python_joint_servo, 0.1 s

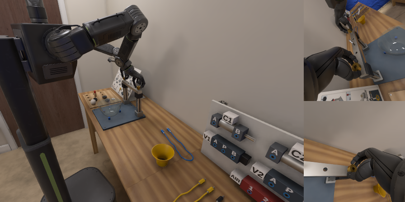R joints 113 14 -139 111 70 -70 144, 493 -128 232, -1 -1 -100, 71 -70 0, 24, tips 14 21 104, 20 58 105, 5 58 105, -9 36 46, -19 36 42. L joints 88 35 -108 80 125 -48 -62, 545 96 230, 0 2 -100, -1 100 2, 23, tips 13 -22 104, 20 -58 105, 5 -57 105, -9 -36 47, -18 -35 43. Torso joints 850. Base. Camera -139 -853 590, 65 62 -44, 69 -72 2
right.servo_j([1.968, 0.250, -2.434, 1.940, 1.214, -1.229, 2.518])
right.gripper.move(0.024)
right.move_thumb(0.014, 0.021, 0.104)
right.move_index(0.020, 0.058, 0.105)
right.move_middle(0.005, 0.058, 0.105)
right.move_ring(-0.009, 0.036, 0.046)
right.move_little(-0.019, 0.036, 0.042)
left.servo_j([1.541, 0.606, -1.891, 1.395, 2.185, -0.842, -1.082])
left.gripper.move(0.023)
left.move_thumb(0.013, -0.022, 0.104)
left.move_index(0.020, -0.058, 0.105)
left.move_middle(0.005, -0.057, 0.105)
left.move_ring(-0.009, -0.036, 0.047)
left.move_little(-0.018, -0.035, 0.043)
torso.move(0.850)
base.move(0.000, 0.000, 0.000)

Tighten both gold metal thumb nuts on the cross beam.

right.servo_j([1.966, 0.424, -2.439, 2.072, 0.864, -1.081, 2.221])
right.gripper.move(0.035)
right.move_thumb(0.013, 0.015, 0.104)
right.move_index(0.020, 0.063, 0.105)
right.move_middle(0.005, 0.062, 0.105)
right.move_ring(-0.009, 0.034, 0.051)
right.move_little(-0.019, 0.035, 0.044)
left.servo_j([1.752, 0.619, -2.204, 1.632, 1.930, -0.414, -0.331])
left.gripper.move(0.035)
left.move_thumb(0.013, -0.015, 0.104)
left.move_index(0.021, -0.064, 0.105)
left.move_middle(0.005, -0.064, 0.105)
left.move_ring(-0.009, -0.035, 0.051)
left.move_little(-0.018, -0.034, 0.046)
